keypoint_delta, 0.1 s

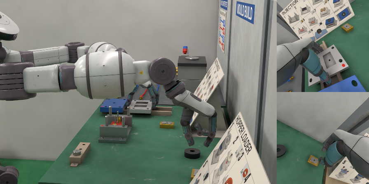R 187 451 1137, 1 100 0, 98 -1 -22, 13, tips 21 34 153, 23 82 155, 9 54 93. L 14 535 1841, 1 100 0, -99 1 13, 107, tips 21 9 153, 33 -119 155, 9 -118 155. Camera 1381, 0 25 97, 100 1 0

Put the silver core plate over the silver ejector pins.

R500500500500500500500500500t500500500i500500500m500500500 L501497500516499498483499502t501466504i499515502m499515500
